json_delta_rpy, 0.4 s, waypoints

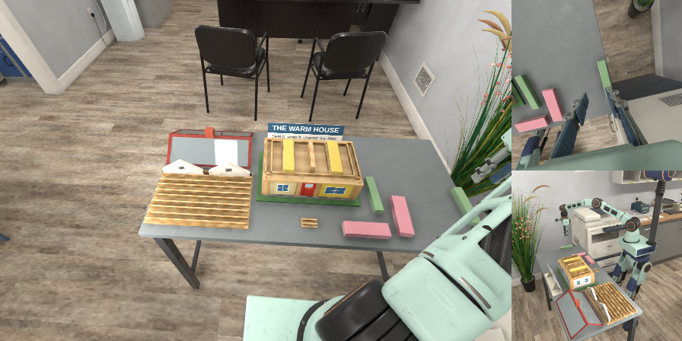R 479 -504 164, 0 1 -100, 1 -100 -1, 42. Base. Camera -5 141 729, 63 5 -78, 7 -100 0

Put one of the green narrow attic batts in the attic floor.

{"arm": {"position": {"x": -6.4, "y": -31.8, "z": -75.8}, "rotation": {"roll": -0.2, "pitch": 0.1, "yaw": -0.2}}, "base": {"forward": -0.1, "left": 0.1, "turn_left": 0.0}}
